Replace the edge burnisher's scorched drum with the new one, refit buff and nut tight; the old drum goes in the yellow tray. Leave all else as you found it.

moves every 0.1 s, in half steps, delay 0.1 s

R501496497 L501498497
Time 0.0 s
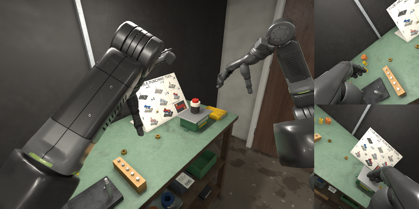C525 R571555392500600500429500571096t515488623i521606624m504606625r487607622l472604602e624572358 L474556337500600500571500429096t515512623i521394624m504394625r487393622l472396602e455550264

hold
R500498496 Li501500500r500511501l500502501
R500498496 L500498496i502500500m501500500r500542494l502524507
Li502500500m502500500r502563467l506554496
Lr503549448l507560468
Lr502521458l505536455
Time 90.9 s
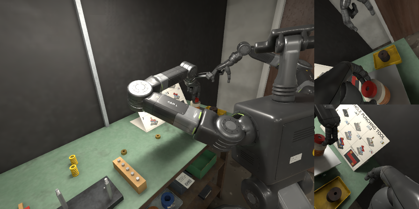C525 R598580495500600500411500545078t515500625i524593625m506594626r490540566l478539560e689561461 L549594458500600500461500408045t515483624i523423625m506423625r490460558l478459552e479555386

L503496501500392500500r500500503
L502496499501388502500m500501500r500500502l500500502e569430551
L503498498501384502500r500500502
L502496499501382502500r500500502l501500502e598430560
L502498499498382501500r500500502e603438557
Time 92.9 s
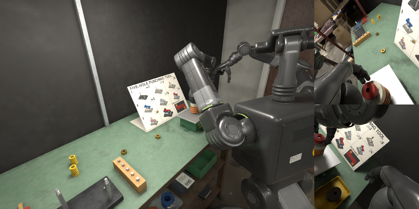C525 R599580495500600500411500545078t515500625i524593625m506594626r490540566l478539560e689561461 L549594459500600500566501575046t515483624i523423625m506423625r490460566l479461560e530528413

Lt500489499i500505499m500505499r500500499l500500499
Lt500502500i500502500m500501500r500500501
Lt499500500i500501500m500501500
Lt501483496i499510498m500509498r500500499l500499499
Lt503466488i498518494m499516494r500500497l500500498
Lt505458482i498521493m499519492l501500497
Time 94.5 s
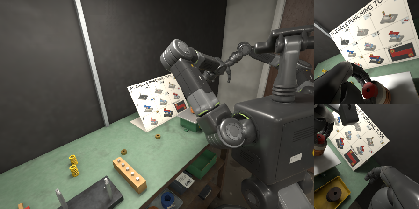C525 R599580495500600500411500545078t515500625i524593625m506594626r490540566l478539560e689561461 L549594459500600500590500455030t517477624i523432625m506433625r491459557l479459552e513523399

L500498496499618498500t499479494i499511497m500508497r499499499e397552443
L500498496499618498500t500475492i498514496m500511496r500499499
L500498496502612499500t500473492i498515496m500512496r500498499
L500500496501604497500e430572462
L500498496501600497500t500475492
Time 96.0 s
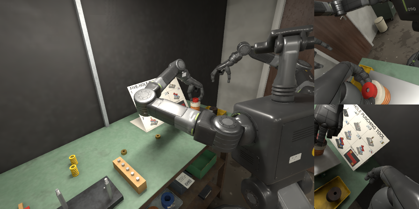C525 R598580495500600500411500545078t515500625i524593625m506594626r490540566l478539560e689561461 L549594459500600500400500491029t514476624i524432625m506432625r490457556l478459551e482569399

hold
L498498497498490501500t502486497i499508498m500507498
L498498497498478501500t501496499i500502499m500502499
L498498497500452500500t500501500i500499500m500499500
L498500497500428500500t501501500i500499500m500499500
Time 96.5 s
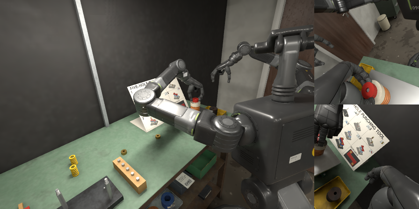C525 R599580495500600500411500545078t515500625i524593625m506594626r490540566l478539560e689561461 L549594458500600500402500482031t513476624i525431625m506431625r490457556l478459551e482568398

L498500497500410500500t501502500i499498500m500499500e478470447
L499498498501400502500t501503500i499498500m500499500e486452449
L500498500503396501500t500506500i499494500m500495500r500501502l500501502
L500496500502396499500t501505500i500493500m500495499r500503503l500501503e509440477
L500496500502396499500i500494500r500501503
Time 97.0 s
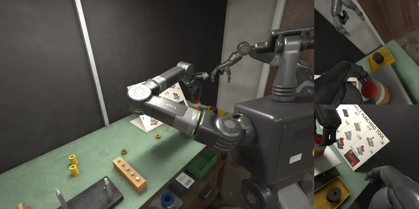C525 R598579495500600500411500545078t515500625i524593625m506594626r490540566l478539560e689561461 L549594458499600499446499416041t514481624i524425625m506425625r490458557l478459552e478560387

L502496499503396501500i500498500r500501506l501501505
L503498498501392502500i500501500
L502498499501388502500m500500501r500501505l500500503e567432552
L502498499501384502500r500500502l500500502
L502496499501382502500r500500502e596430560
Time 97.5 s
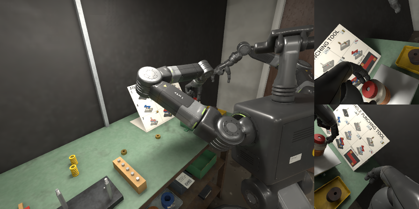C525 R598580495500600500411500545078t515500625i524593625m506594626r490540566l478539560e689561461 L549594458500600500537499407046t515483624i524423625m506422625r490460565l478460558e488544393

L502496499501382502500
L501496497499382503500e609440547
L501500497498382501500e616436532
L501496497500382500500
L501496497500382500500e575492540
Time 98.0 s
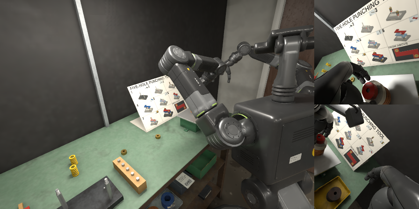C525 R599579495500600500411500545078t515500625i524593625m506594626r490540566l478539560e689561461 L549594459500600500599500485046t515483624i524423625m506422626r490460566l478461559e513528405

L500500496498384501500e568500535
L499500498500392500500e558500527
L499496498500414500500
L498496497500440500500e522504512
L498498497500470500500
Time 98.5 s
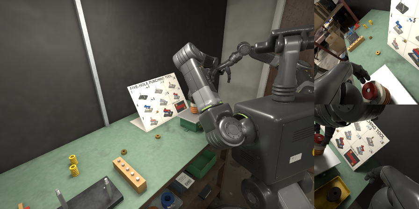C525 R599580495500600500411500545078t515500625i524593625m506594626r490540566l478539560e689561461 L549594459500600500572500569046t515483624i524423625m506422626r490460566l478461559e529527412

hold
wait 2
Li500501500m500502500
Lt500494501i500507500m500507500
Lt500496501i500505500m500505500
Lt501486498i499506499m500506498r500500499l501500499
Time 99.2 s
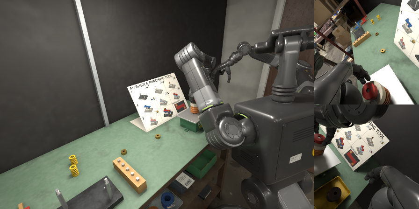C525 R599580495500600500411500545078t515500625i524593625m506594626r490540566l478539560e689561461 L549594459500600500567500574042t515482624i524425625m506425626r490460566l478461559e530527412

Lt500498500i500503500m500503500r500500501l500500501
Lt501494499i500503500m500503500r500501500l500500501
Lt502478494i499510498m500510497r500500498l500500499
Lt504462485i498518494m499517493r500500497l501500497
Lt505460483i498518494m499517493r500500497
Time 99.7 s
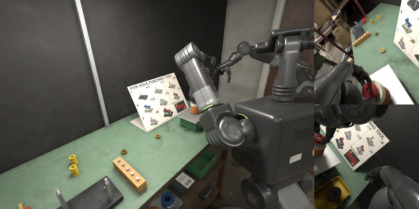C525 R599580495500600500411500546078t515500625i524593625m506594626r490540566l478539560e689561461 L549594459500600500567500574031t515476624i524431625m506432625r490460565l478461559e530527412

L497498495500518500500t505462484i497518494r500500497l501499497
L497498495500546500500t504465486i497517495m500515494r500500497
L497498495500578500500t503469489i498515496m501513495r500500497l500500498
L497498495500602500500t501473491i499513497m501511496r500500497l500500498e474478467
L497498495500614500500t500478493i499511497m501508497l500500498
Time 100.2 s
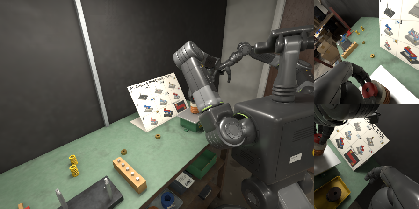C525 R599580495500600500411500545078t515500625i524593625m506594626r490540566l478539560e689561461 L550594459500600500590500544028t516475624i524432625m506433624r490460560l479460554e528526410

L496498498500618500500t500482495i498508498m500506498r500499497l500499498
L496500498500620500500t499486497i498507499m500504499l500499498e427496449
L498500497500620500500
L498500497500620500500t500482495i499508498m500505498r500499499l500499499
L498500497500620500500t499481495m500506498e396540441
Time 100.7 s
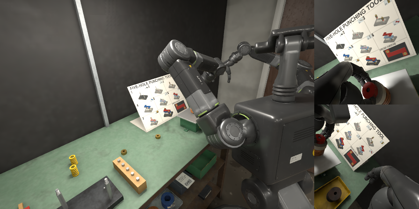C525 R599579495500600500411500545078t515500625i524593625m506594626r490540566l478539560e688561461 L549594459500600500584500445030t516476624i524431626m506432625r490459557l478459552e513523398

L498500497500622500500i499509497m500507498r499498499
L500500496500620500500t500478494i498511497m500508498e401566442
L500500496502614499500t500477493i498512497m500509497
L500500496502608499500t500477493i498513497m500510497
L500500496499600498500
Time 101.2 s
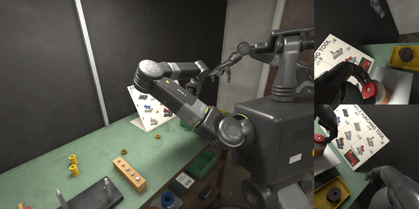C525 R598580495500600500411500546078t515500625i524593625m506594626r490540566l478539560e689561461 L549594458500600500497500400029t516475624i524430625m506432625r490457556l478458551e488537385

L501500497499598498500e456584502
L501500497501598497500t500479494i498513497e466600524
L501500497502604499500e478612547
L500500496500608500500t500481494i498511497m500509497
L500500496499608498500t500482495
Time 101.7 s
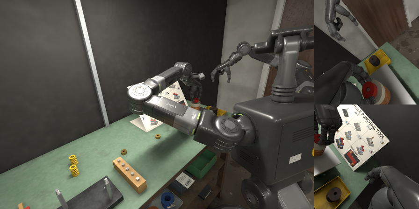C525 R598580495500600500411500546078t515500625i524593625m506594626r490540566l478539560e689561461 L549594459499600500421500439029t515475624i524431625m506431625r490457556l478458551e478559388

L501500497499600498500
L501500497499568498500t501481495
L500500496500532500500t501480494i499512497
hold
hold
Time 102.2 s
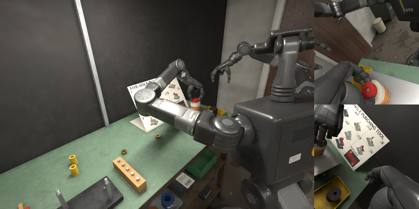C525 R598580495500600500411500545078t515500625i524593625m506594626r490540566l478539560e689561461 L549594459500600500400500493029t514475624i524431625m506431625r490457556l478458551e483569400

L500500496498492501500t502482495i498510497
L501500497498478501500t501492498i499504499m500504499
L501500497500452500500t501500500i500499500m500499500
L498500497500428500500t501501500
L498498497500410500500t501501500i500498500m500498500e476470444
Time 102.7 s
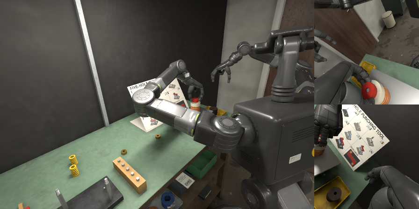C525 R598579495500600500411500545078t515500625i524593625m506594626r490540566l478539560e689561461 L549594458500600500404500471032t512477624i524430625m506430625r490457556l478458551e481568397

L499498498501402502500t501502500i500498500m500499500e485452448
L499496498501400502500t501503500i500496500m500498500
L502496499502400499500t501506500i500493500m500494499r500500503l501502503e508446478
L502498499502400499500i499494500m500494499r500501504l500501503
L502498499501396502500t501504500i499498500m500497500r500502507l500502505
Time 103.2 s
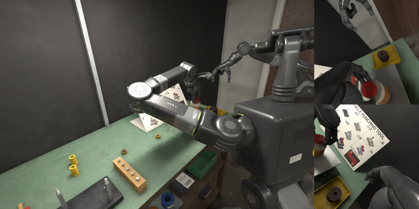C525 R598580495500600500411500545078t515500625i524593625m506594626r490540566l478539560e689561461 L549594458500600499459499409043t514481624i524423625m506424625r490458558l478459553e478557386

L502496499501394502500r500501504l500501503e546436535
L502496499501388502500i500501500r500499503
L502496499501384502500r500500502l501500502e581428560
L502498499501382502500r500500502e596428560
L502498499501380502500
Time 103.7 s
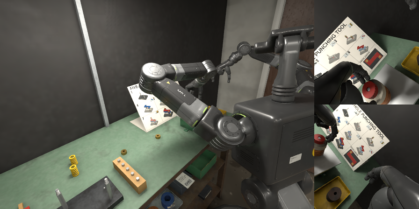C525 R598579495500600500411500545078t515500625i524593625m506594626r490540566l478539560e689561461 L549594458500600500552500415047t515484624i524422625m506422625r490459564l478460557e491542395

L501498497498380501500r500500501l500500502e607444552
L501496497498382501500r500501501e616434532
L501496497500382500500e605454530
L502496496501382502500r500501501
L501498497498384501500e567502538
